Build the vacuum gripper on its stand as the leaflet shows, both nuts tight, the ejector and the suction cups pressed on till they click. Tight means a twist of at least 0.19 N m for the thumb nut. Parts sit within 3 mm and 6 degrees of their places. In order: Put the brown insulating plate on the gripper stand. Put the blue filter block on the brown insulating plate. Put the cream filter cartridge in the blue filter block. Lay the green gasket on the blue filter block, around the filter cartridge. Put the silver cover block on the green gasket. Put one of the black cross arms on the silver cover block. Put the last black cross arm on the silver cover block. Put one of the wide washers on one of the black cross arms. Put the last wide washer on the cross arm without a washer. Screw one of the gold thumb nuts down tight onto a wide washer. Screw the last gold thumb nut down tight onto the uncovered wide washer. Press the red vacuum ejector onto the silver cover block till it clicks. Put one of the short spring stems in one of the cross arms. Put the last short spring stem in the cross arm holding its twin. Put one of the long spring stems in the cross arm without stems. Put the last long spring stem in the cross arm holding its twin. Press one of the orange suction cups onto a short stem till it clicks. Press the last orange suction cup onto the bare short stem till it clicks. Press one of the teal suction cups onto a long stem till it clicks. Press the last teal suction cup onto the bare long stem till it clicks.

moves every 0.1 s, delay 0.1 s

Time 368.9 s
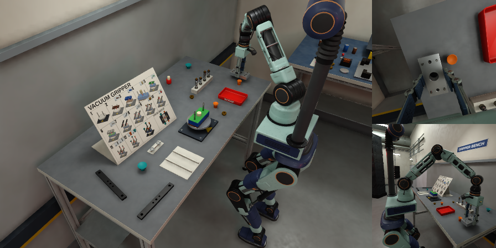C541 R584735649500600501443501418055e582622572

R483475470500512500500e493481468
R482484467499516500500e492485469
R478488461499517500500
R475488456499517499500
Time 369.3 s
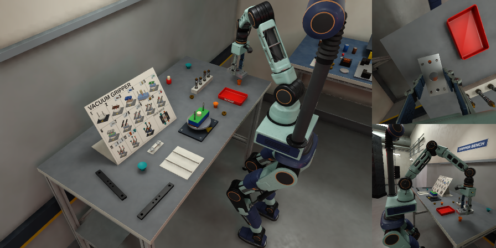C541 R576727634500600501426501432055e580614558

R473487452499517499500
R472487452499517500500
R473487453499516500500
R474488455499516500500
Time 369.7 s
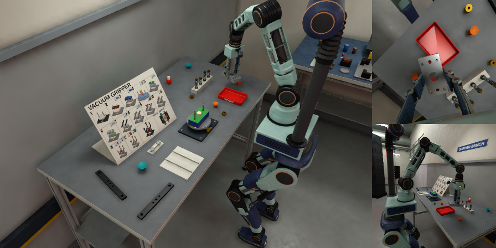C541 R563722614501600501412501453055e583606541

R474488456499517500500
R474487455499517500500
R474487454499517500500e517491476
R472488452500517501500
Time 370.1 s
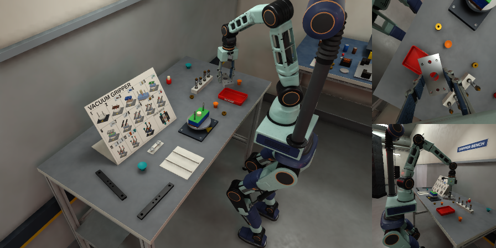C541 R552716594501600500403501477055e590602529

R473488452500516500500
R473488451499517500500
R473488452499517500500
R475488454499517501500
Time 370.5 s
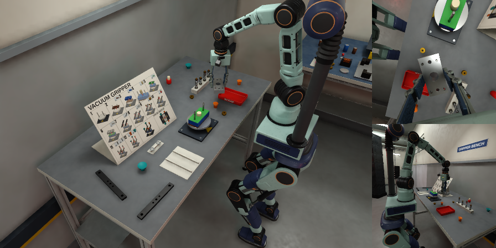C541 R539712573502600501400502502055e599599523

R475487454499517501500
R473487452499517501500
R472487453499516500500
R473486454499517500500
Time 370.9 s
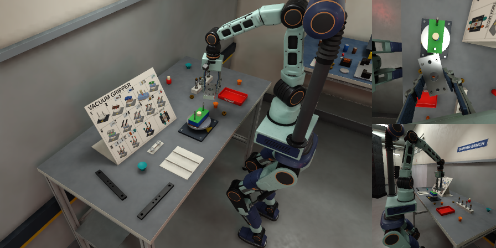C541 R528706553501600500404501527055e601599521

R474488457499517500500
R477492461500516500500
R482501470500513501500e488504485
R487509478499509501500
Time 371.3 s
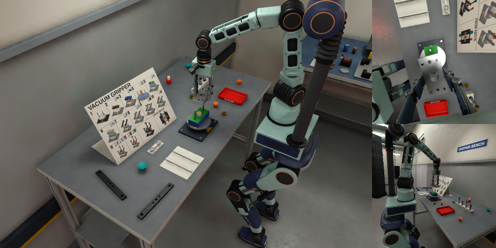C541 R518704536501600500413501549055e596600515

R493515487
R497516496500502500500
R500510500
R500502500
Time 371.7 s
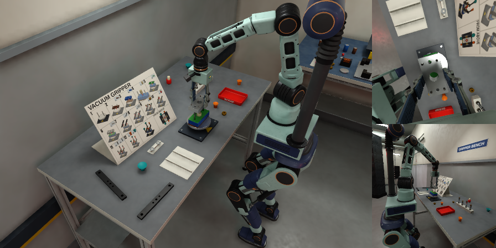C541 R516710533501600499415501553055e592602512

hold
hold
R500501500
R500502500
R500503500
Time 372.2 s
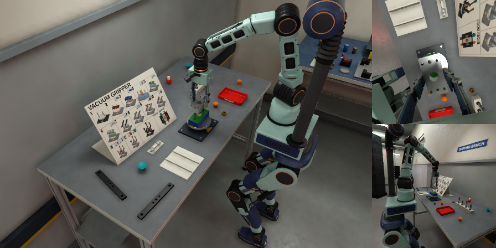C541 R516711533501600499415501553055e592602511

R500503500
R500504500
R501505501
R501504501
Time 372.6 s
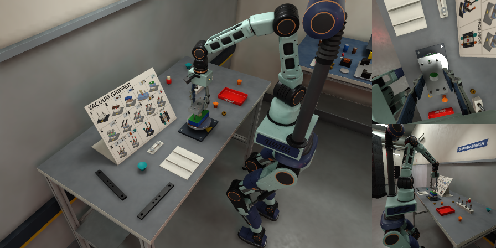C541 R515712533501600499415501553055e591602511

hold
hold
R501500501
R501495501
R500492501
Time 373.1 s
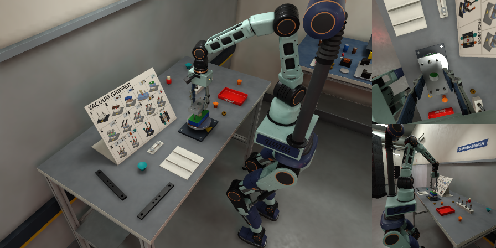C541 R516712533501600499415501553055e591602511

R500492500
hold
R499499500
R499501499
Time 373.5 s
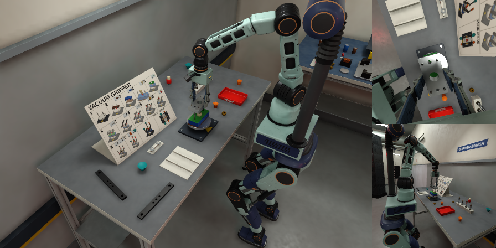C541 R516710533501600499415501553055e592602512

R500502499
hold
R500500500
hold
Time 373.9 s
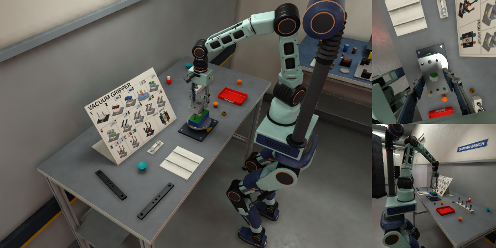C541 R515711533501600499415501553055e592602511

hold
R500500501
R501501502
R501501501
R500501500
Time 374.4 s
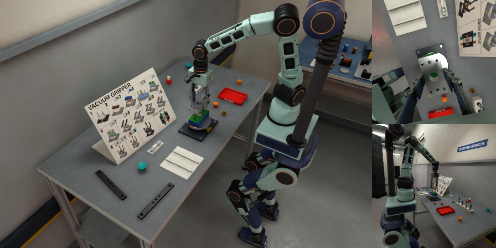C541 R516711533501600499415501553055e591602511

R500503500
R500505500
R500503500
hold
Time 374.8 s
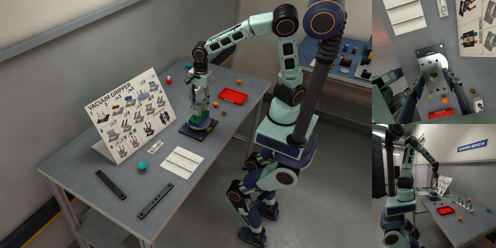C541 R515713533501600499415501553055e590602511

hold
R500508500
R500517500
R500521500
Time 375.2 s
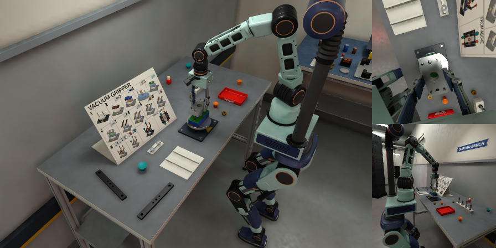C541 R515717533501600499415501553055e588603510

R500519500
R500513500
R500508500
R500503500
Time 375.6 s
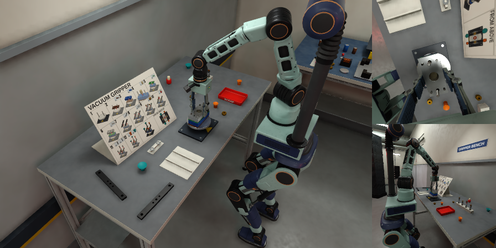C541 R515724533501600499415501553055e584605509

R500501500500500500515
hold
hold
hold
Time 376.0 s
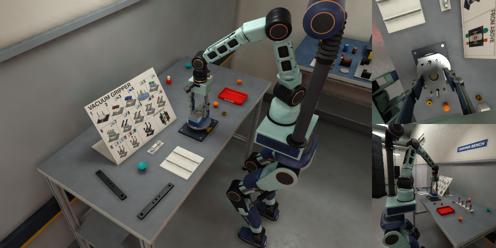C541 R515724533501600499415501553071e584605509

hold
hold
R501490500
R501480500
R501475500
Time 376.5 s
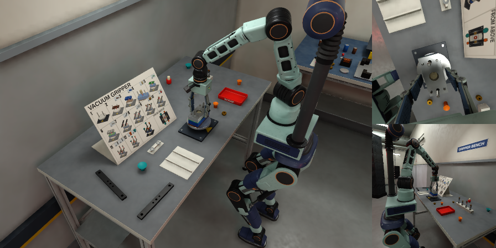C541 R516721533501600499415501553070e587603510

R500475500
R500479500500500500500
R500484500
R500491500
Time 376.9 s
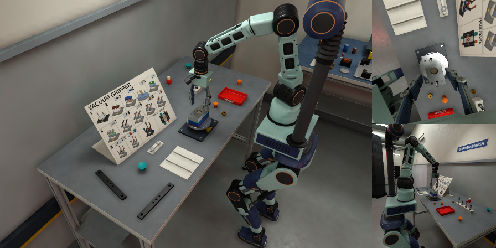C541 R516711533500600499415501553070e592601512

hold
hold
hold
hold
B500503500
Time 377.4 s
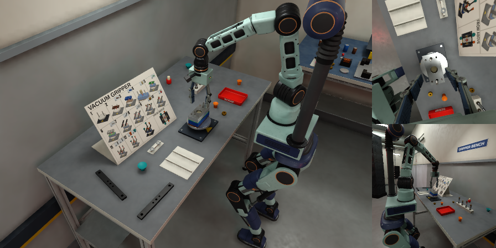C541 R516710533501600499415501553070e592601512

B499508500
B499513500
B498517500
B498521500
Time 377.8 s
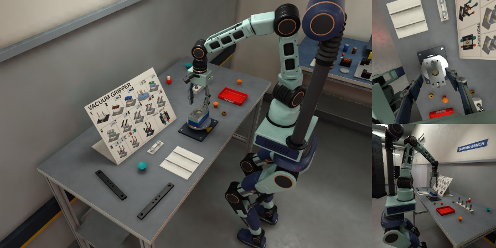C541 R513710529501600499415501553070e590601508

B497525500
B497528499
B497530499
B497532500
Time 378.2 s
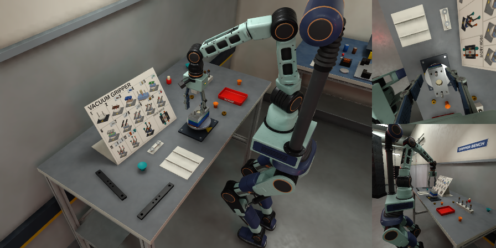C541 R508710518501600499415501553070e584601497

B497534500
B497535500
B496536500
B496537500
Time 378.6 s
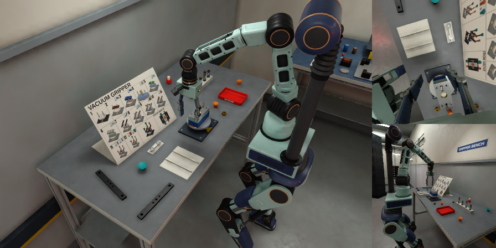C541 R501710504501600499415501553070e577601483

B496538499
B496537499
B496537500
B497535500
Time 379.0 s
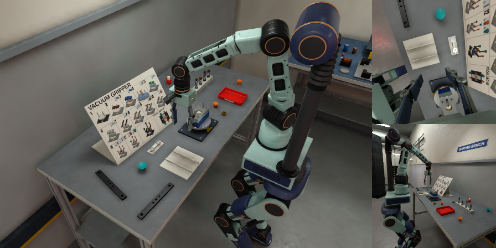C541 R493710490501600499415501553070e570601469

B497533500
B497530500
B497527500
B498524500
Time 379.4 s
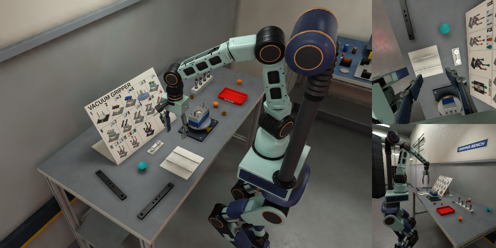C541 R487710478501600500415501553070e563601457

B498520500
B498517500
B498513500
B499509499
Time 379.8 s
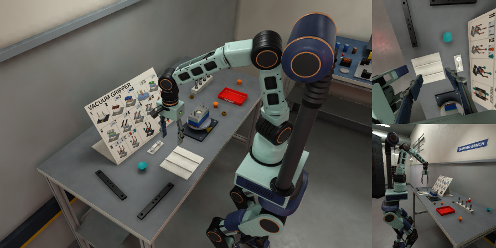C541 R483710471501600499415501553070e560601450

hold
hold
hold
hold
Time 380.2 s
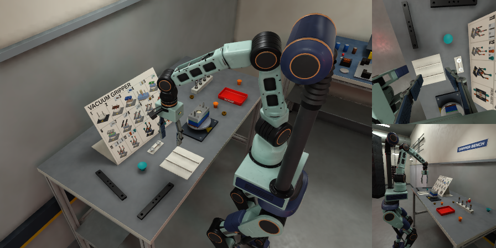C541 R483710470501600499416501553070e559601449

R498501499500499500474
R489503495500494500500
R478506490500488500500
R468510483500481500500
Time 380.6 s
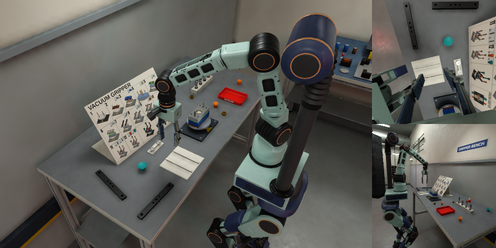C541 R478711468501600499411501545049e555603447

R462512480500477500500
R457514479500475500500
R456514479500475501500
R454513479500474501500
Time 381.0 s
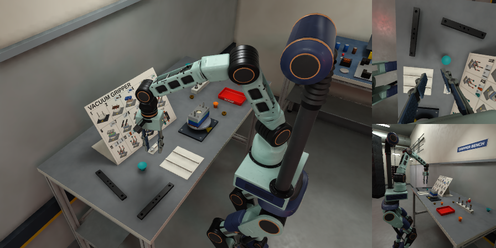C541 R460717459502600500401502510044e538612442

R455511480500475501500
R455511481499475501500
R455511481499475501500
R456512480500475501500
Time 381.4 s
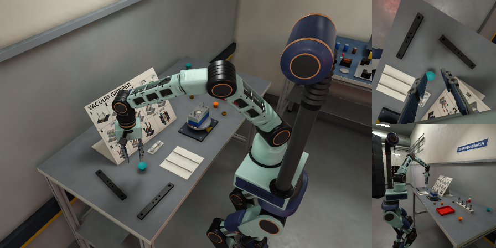C541 R440722451502600500404502472044e522624441

R458513479500475501500
R462512482499474501500
R466513486499475501500
R473519489500482501500
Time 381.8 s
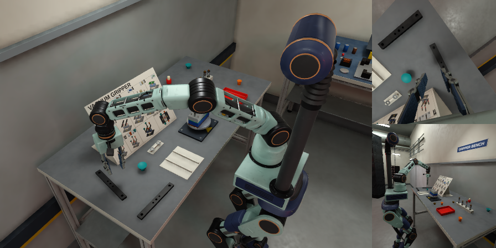C541 R423728443502600501422502438044e509640442

R480526491500489501500
R488525495
R496518499499498501500
R500508499
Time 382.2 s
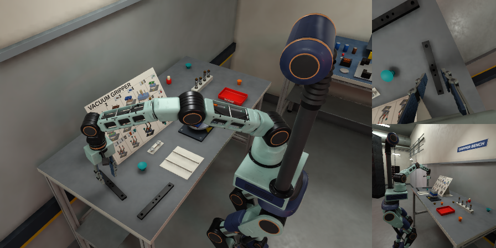C541 R417737440502600501429502430044e503650442

R500503500500500501500
R500500500
hold
R500501500
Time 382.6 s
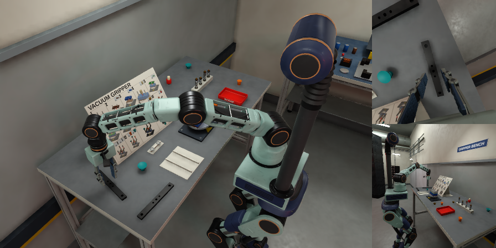C541 R417738440501600501429501430044e504650442

R501509499
R502517499500499500500
R502518499
R501513500
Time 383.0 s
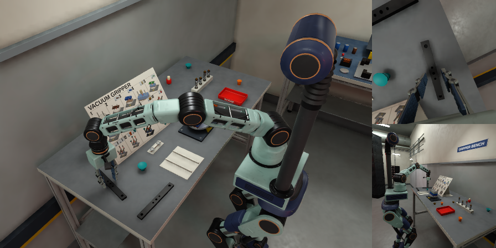C541 R418744440501600501430501429044e503651441

R500507500
hold
hold
R500499500500500500460
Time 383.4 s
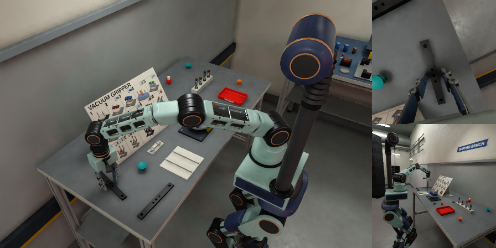C541 R418746440501600501430501429044e503652441

R500499500500500500460
R500500500500500500460
R500500500500500500465
hold
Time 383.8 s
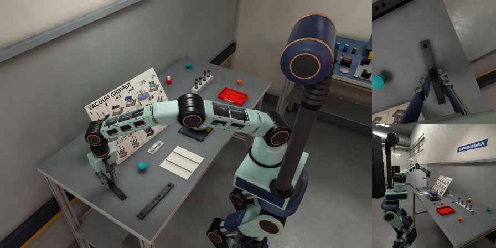C541 R418745440501600501430501429024e503651441

hold
hold
hold
R501487501
R502472503
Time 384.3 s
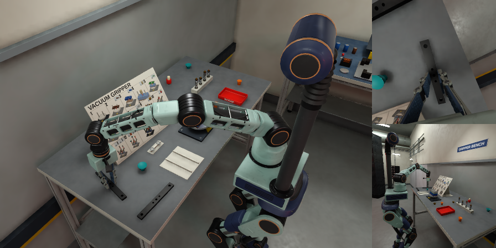C541 R418745440501600501430501429023e503650441

R508459508
R515456513500499500500e517468502
R524459521500498500500e523462504
R531468527500497499500
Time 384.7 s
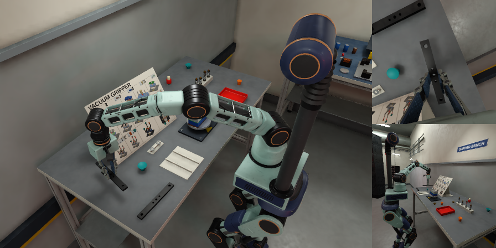C541 R423728444500600500430500428023e511637443

R536479532500497499500
R538487533500497499500
R539490534500497499500
R538489535501498499500
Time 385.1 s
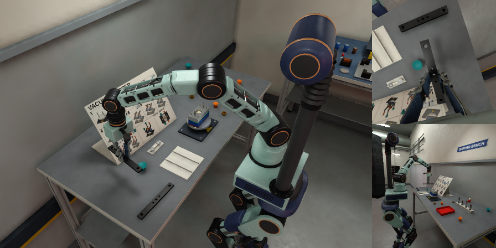C541 R439719458500600500434500425023e524621448

R537489537501498499500
R537489536500498499500
R537489537500498499500
R538489537500497499500
